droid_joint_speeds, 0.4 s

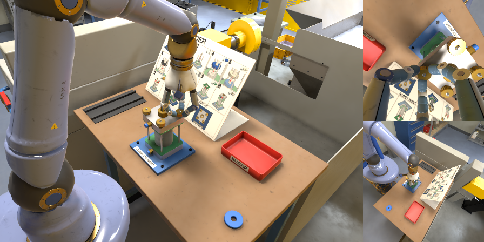R joints 5 12 9 108 -2 60 -94, 464 21 164, 0 0 -100, -16 99 0, 19, tips 0 -16 144, 16 9 144, -17 7 144. Torso joints 514. Base. Camera 1 -407 646, 57 52 -64, 69 -72 3

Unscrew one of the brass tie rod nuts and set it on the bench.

[0.06, 0.00, 0.07, -0.01, -0.02, 0.01, -0.52, 0.81, 0.000, 0.011, -0.009, -0.011, -0.006, -0.018, 0.013, -0.006, -0.018, 0.000, 0.000, 0.000, 0.000]
